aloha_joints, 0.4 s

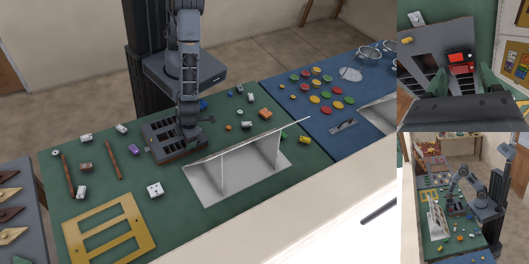R joints 33 32 128 0 20 -111, 350 -190 66, 0 0 -100, 98 -20 0, 64. Torso joints 568. Base. Camera 837 -615 919, -45 44 -78, 65 76 6
[0.579, 0.560, 2.231, -0.004, 0.348, -1.943, 0.68, 0.568, 0.000, 0.000, 0.000]

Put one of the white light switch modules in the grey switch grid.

[0.563, 0.497, 2.251, -0.004, 0.391, -1.918, 0.68, 0.568, 0.000, 0.000, 0.000]
